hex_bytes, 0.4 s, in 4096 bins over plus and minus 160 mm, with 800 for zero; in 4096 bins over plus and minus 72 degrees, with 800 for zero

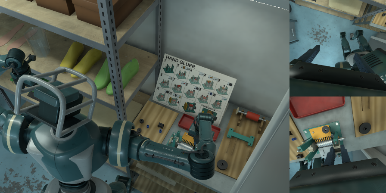R 235 1276 706, 0 100 0, 88 0 -48, 19. L -515 989 810, 0 100 0, 88 0 -47, 110. Base. Camera 1421, -2 79 62, 100 2 0

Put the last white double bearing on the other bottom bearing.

8027F588F800800800DE5800800800800800800000800800800
